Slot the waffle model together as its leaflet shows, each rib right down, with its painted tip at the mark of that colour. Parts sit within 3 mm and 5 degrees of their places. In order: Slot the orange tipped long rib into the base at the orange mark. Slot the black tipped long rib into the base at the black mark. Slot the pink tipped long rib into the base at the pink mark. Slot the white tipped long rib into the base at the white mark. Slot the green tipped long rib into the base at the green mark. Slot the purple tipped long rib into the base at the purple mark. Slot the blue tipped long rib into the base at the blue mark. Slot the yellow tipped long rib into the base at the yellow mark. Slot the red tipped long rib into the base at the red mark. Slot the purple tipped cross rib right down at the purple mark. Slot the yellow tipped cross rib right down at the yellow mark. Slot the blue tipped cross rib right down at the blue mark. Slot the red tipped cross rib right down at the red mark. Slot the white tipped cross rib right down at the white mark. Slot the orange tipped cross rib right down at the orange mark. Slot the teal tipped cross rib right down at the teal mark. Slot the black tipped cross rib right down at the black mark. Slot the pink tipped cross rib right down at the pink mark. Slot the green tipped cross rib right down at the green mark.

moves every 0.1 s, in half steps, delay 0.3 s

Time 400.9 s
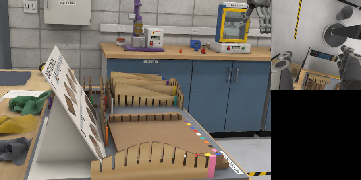C516 R653526664500600501540501409152t500408676i530590678m500590678r470590678e662419572

hold
B500500496
B500500487
B500500473
B500500460
R503500500 B500500449
B500500440
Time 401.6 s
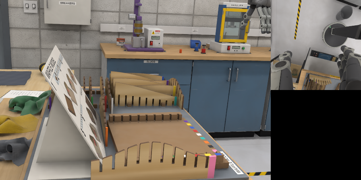C516 R656526665500600501538501407152t500408676i530590678m500590678r470590678e663419573

B500500433
R501500501 B500500428
B500500426
B500500426
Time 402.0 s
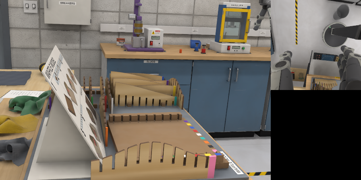C516 R678526671500600501520501402152t500408676i530590678m500590678r470590678e667419579

B500500429
B500500434
B500500441
B500500451
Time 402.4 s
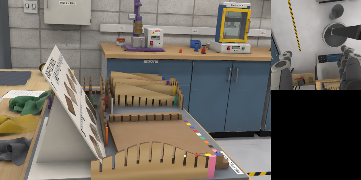C516 R704526672500600501497501400152t500408676i530590678m500590678r470590678e673419586

R499500499 B500500462
B500500475
B500500488
R496500501 B505500497
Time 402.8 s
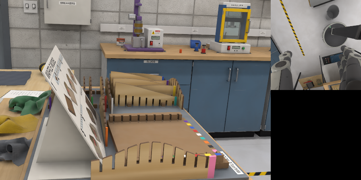C516 R721526670500600501483501401152t500408676i530590678m500590678r470590678e677419588

B515500500
R496498501 B528500501
B541500501
B550500500
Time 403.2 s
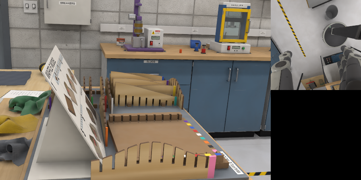C516 R722526669500600501479501402152t500408676i530590678m500590678r470590678e676419590

B557500500
B560500500
B560500499
B557500499
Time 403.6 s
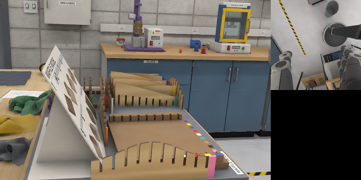C516 R701526674500600501480501402152t500408676i530590678m500590678r470590678e655419594

B551500500
B542500500
B530500500
B517500500
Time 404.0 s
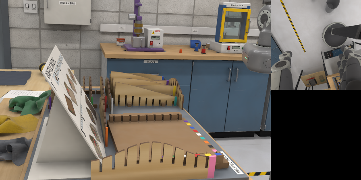C516 R676526679500600501479501402152t500408676i530590678m500590678r470590678e631419599

hold
hold
hold
hold
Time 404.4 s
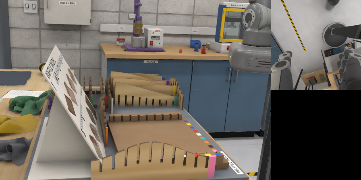C516 R668526681501600501479501402152t500408676i530590678m500590678r470590678e622419601

hold
hold
hold
hold
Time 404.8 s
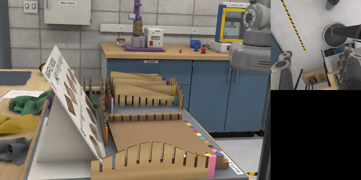C516 R668526681500600501479501402152t500408676i530590678m500590678r470590678e622419601

R479502486500488500500t500503500i500497500m500497500r500497500
R455504471500476500500t500511500i500489500m500489500r500489500
R431502454500464500500t500512500i500488500m500488500r500488500
R416504444499456501500t500510499i500489499m500489499r500489499
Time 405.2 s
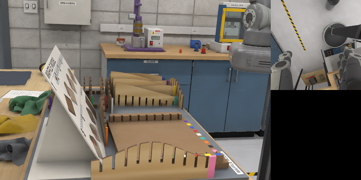C516 R667526680500600501483500401152t500408676i530590678m500590678r470590678e623419599

R411508438499452501500t500508499i500490499m500490499r500490499
R411510438497452500500t500507500i500489500m500489500r500489500
R411508438497452500500t500506500i500488500m500488500r500488500
R412508439499452501500t500507500i500488500m500488500r500488500
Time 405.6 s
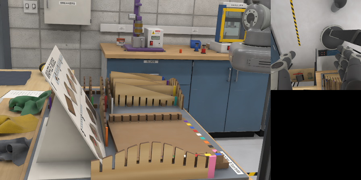C516 R652527670500600501510501401133t500420676i530576678m500576678r470576678e625415587

R413508441499450501500t500507500i500488500m500488500r500488500
R414508438497450500500t500508499i500488500m500488500r500488500
R411508438496450501500t500509499i500488500m500488500r500488500
R411510438497450503500t500510499i500488500m500488500r500488500
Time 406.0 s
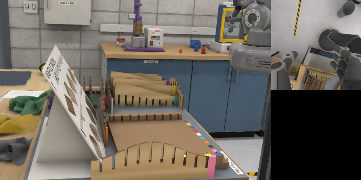C516 R630529655500600500551500414109t500429676i530561678m500561678r470561678e635415567

R412510439499450501500t500510500i500488500m500488500r500488500
R412508439499450501500t500511500i500488500m500488500r500488500
R414510438497450503500t500511500i500488500m500488500r500488500
R415512437496450501500t500511500i500488500m500488500r500488500
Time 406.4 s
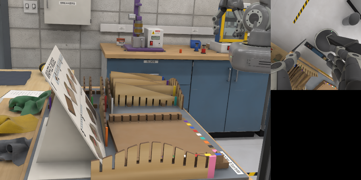C516 R610531641501600500580499439085t500438676i530547678m500547678r470547678e641416560

R414514438497448500500t500512500i500488500m500488500r500488500
R412514437499446501500t500512500i500488500m500488500r500488500
R414514435497446503500t500512500i500488500m500488500r500488500
R417516435497446503500t500512500i500489500m500489500r500489500
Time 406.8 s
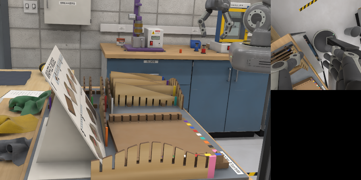C516 R593533629502600499595498470063t500449676i530535678m500535678r470535678e643416559

R415516434497446503500t500512500i500495500m500495500r500495500
R417514433497446500500t500512500i500496500m500496500r500496500
R418514431497444500500t500512500
R418516431497442503500t500512500
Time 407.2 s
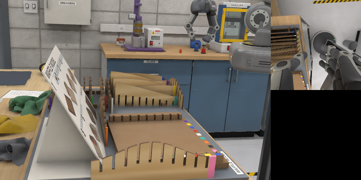C516 R575537614503600500599497512036t500462676i530521678m500521678r470521678e641415563

R418518431497442503500t500503499i500497499m500497499r500497499
R422518433499446501500t500510496i500493498m500493498r500493498
R451512458499466501500t500502500i500499500m500499500r500499500
R482504486t500509498i500497499m500497499r500497499
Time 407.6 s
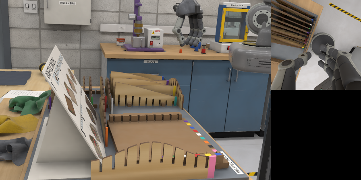C516 R557540599504600501585496553021t500475676i530519678m500519678r470519678e631414569

Rt500499502i500504501m500504501r500504501
Rt500501500i500501500m500501500r500501500
Rt500498502i500503501m500503501r500503501
hold
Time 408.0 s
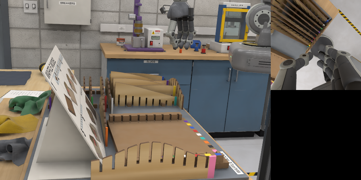C516 R549542591504600501572496569011t500481674i530515677m500515677r470516677e623414571

hold
R499500501
hold
hold
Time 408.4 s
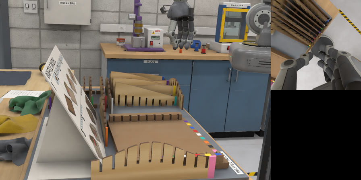C516 R548542591504600501572497569016t500479676i530518678m500518678r470518678e623414571

hold
R466508472500474500500
R432516443500446500500
R418522428501438499500
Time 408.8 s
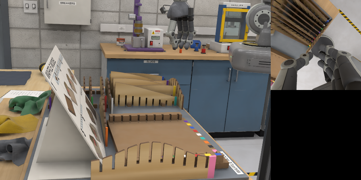C516 R548542591504600501572497569016t500479676i530518678m500518678r470518678e623414571

R424524426501438499500
R430524426500438500500
R430524429500438500500
R431524433500438500500
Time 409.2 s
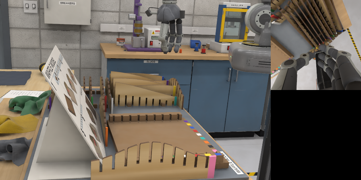C516 R532547577504600503536495593016t500479676i530518678m500518678r470518678e607416572

R436522433499438501500
R439522431499438501500
R441524429500438503500
R441526429501438501500
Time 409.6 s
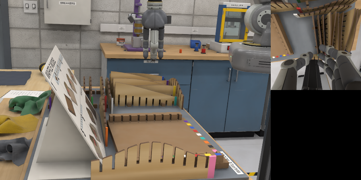C516 R517552561503600505489495599016t500479676i530518678m500518678r470518678e591420571

R444524430500438500500
R446524432499440501500
R448526434500438503500
R449526435500438503500
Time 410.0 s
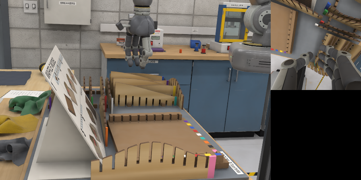C516 R506557548501600507449495586016t500479676i530518678m500518678r470518678e581425569

R450524437500440503500
R449524435500438503500
R449524435500438503500
R448524434500438503500
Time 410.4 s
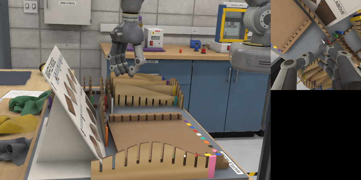C516 R493563531497600506413495548016t500479676i530518678m500518678r470518678e566435565

R450524437500442503500
R461520449500452503500
R472516463500462503500
R484512477499476501500
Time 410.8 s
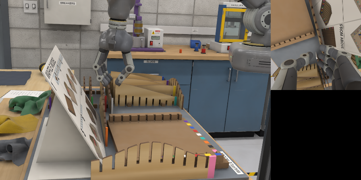C516 R482569517494600504400494503016t500479676i530518678m500518678r470518678e555446561

R492510488499488501500
R496506496
hold
R500500500500500500500
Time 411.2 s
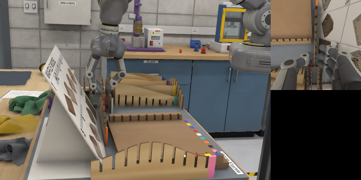C516 R478571511493600503402493483016t500479676i530518678m500518678r470518678e551450559

hold
hold
hold
R501498501
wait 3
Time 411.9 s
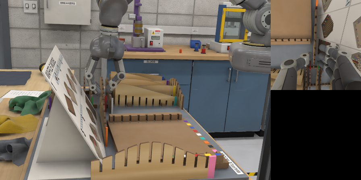C516 R478572510492600503402493482016t500479676i530518678m500518678r470518678e550451559

R503516503
R503532506
R501536504
R501530501
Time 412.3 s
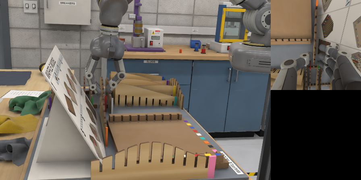C516 R478573511492600503402493482016t500479676i530518678m500518678r470518678e550451559

R501524501
R500516500
R500508500
hold
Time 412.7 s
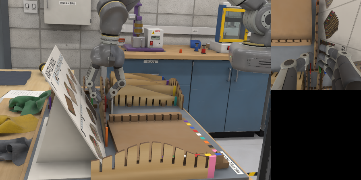C516 R478580511493600503402493482016t500479676i530518678m500518678r470518678e548454558

hold
hold
Rt500505500i500496500m500496500r500496500
Rt500506500i500495500m500495500r500495500
Ri500495500m500495500
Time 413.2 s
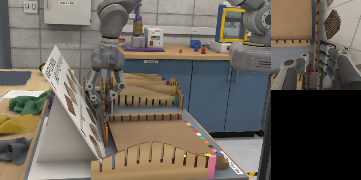C516 R478581511492600503402493482016t500479676i530518678m500518678r470518678e548455558

Rt500506500i500495500m500495500r500495500
Rt500506500i500495500m500495500r500495500
Rt500506500i500495500m500495500r500495500
R500498500t500502499i500499500m500499500r500499500
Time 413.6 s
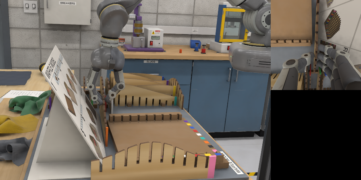C516 R478581511492600503402493482007t500484676i530514678m500514678r470514678e548455558

R503488500t500512494i500494497m500494497r500495497e501496507
R503474500t500522488i500489495m500489495r500489495
R501446501t500529483i500484492m500485492r500485492
R500424503i500485493m500485493r500485493
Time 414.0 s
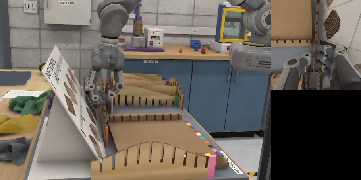C516 R478581511492600503402493482003t500486677i530512679m500512679r470512679e548455558

R500430500i500484493
R500450500t500527485r500485494
R500472500
R501484501
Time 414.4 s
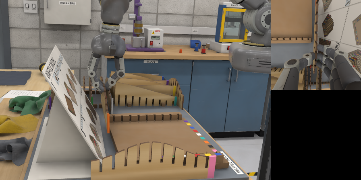C516 R478568512492600503402492482000t500488675i530511678m500511678r470511677e552449560

R503492500
hold
R500500500
hold
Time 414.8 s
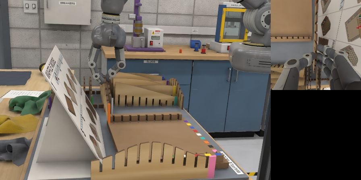C516 R478562512492600503402493482000t500488675i530511678m500511678r470511678e554446561

hold
hold
R516490485
R533484467500498500500
R551492446501496501500
